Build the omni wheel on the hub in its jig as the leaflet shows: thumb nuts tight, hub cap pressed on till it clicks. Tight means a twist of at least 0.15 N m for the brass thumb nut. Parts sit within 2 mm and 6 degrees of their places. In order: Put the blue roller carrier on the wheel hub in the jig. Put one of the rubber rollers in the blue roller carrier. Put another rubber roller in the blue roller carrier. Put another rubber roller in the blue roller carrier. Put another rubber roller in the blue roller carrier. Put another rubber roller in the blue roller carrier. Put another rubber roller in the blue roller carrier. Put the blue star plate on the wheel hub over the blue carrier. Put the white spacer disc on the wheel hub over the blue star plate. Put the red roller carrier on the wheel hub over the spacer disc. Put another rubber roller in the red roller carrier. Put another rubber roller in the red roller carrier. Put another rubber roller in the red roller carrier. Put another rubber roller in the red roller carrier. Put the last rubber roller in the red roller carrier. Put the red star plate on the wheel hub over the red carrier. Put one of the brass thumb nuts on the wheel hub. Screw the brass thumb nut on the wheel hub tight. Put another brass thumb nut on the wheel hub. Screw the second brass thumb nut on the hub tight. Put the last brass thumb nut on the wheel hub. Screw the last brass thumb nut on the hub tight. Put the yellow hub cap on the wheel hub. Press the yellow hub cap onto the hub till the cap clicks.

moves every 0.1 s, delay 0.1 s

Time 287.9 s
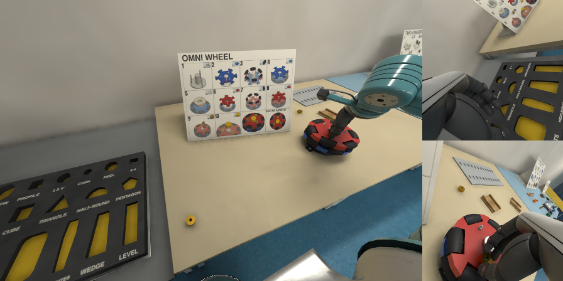C544 R595575336503600502570497572015t514532624i524562625m506561625e629535268 L393554250500600500479500402031t515476625i524430626m506430625e377548170 E477544

R501497500500448501500t500499500i500502500m500503500
R501499500500447501500t500498500i500503500m500503500e502501456
R501499500501448501500t500497500i500503500m500503500
R502499501501450501500i500502500e500509486
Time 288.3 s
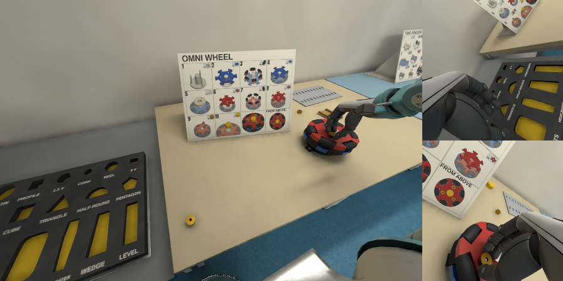C544 R595575336501600502506498600020t514530624i524565625m506564625e631534250 L393555250500600500479500402031t515476625i524430626m506430625e377548170 E477544

R502499501501450501500t500498500
R501499501500450501500i500501500m500501500
R500500501500448500500t501499500m500501501
R500500501500446500500m500501501e499512539
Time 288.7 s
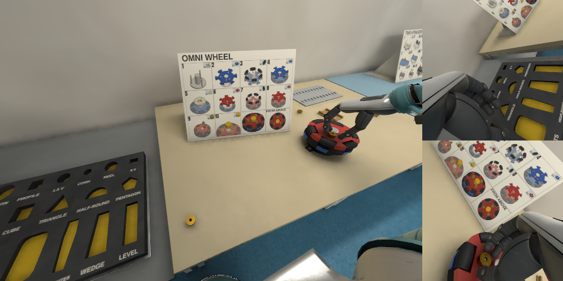C544 R596575336499600502446498584024t514528624i524566625m506566625e631538249 L393555250500600500479500402031t515476625i524430626m506430625e377548170 E477544

R500500501500445501500
R500500501500444501500t500499500
R500501501500449500500
R499504500499459499500
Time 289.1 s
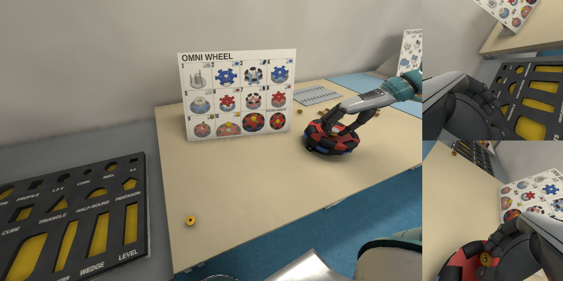C544 R596574337496600500403496522025t515527624i524567625m506567626e630541266 L393554250500600500479500402031t515476625i524430626m506430625e377548170 E477544

R500505500499473499500
R500505500499487499500
R500504500
hold
